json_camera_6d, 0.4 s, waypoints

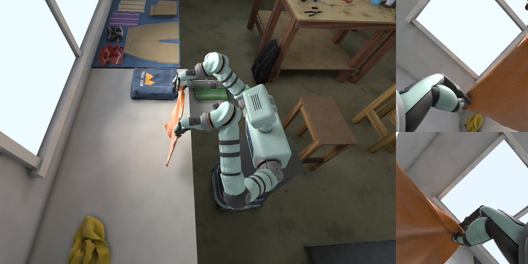R -86 -189 877, -44 51 74, -89 -17 -41, 1, tips 13 30 105, 18 42 105, 5 46 107. L -70 1 756, -47 49 73, 88 20 44, 0, tips 10 -39 103, 17 -34 102, 2 -41 107. Base. Camera 1932, 6 -53 -85
{"right": {"position": [-0.086, -0.189, 0.877], "rotation": [0.081, 0.844, -0.530, -0.893, -0.174, -0.414], "gripper": 0.001, "thumb": [0.013, 0.030, 0.105], "index": [0.018, 0.042, 0.105], "middle": [0.005, 0.046, 0.107]}, "left": {"position": [-0.070, 0.001, 0.756], "rotation": [-0.072, -0.847, 0.526, 0.879, 0.196, 0.435], "gripper": 0.000, "thumb": [0.010, -0.039, 0.103], "index": [0.017, -0.034, 0.102], "middle": [0.002, -0.041, 0.107]}, "base": [0.000, 0.000, 0.000]}

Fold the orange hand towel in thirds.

{"right": {"position": [-0.105, -0.184, 0.882], "rotation": [0.081, 0.845, -0.529, -0.900, -0.166, -0.403], "gripper": 0.000, "thumb": [0.018, 0.069, 0.084], "index": [0.015, 0.017, 0.092], "middle": [0.004, 0.030, 0.098]}, "left": {"position": [-0.090, 0.007, 0.761], "rotation": [-0.072, -0.848, 0.525, 0.886, 0.187, 0.424], "gripper": 0.000, "thumb": [0.018, -0.070, 0.084], "index": [0.014, -0.016, 0.090], "middle": [0.005, -0.026, 0.097]}, "base": [-0.003, 0.000, 0.000]}
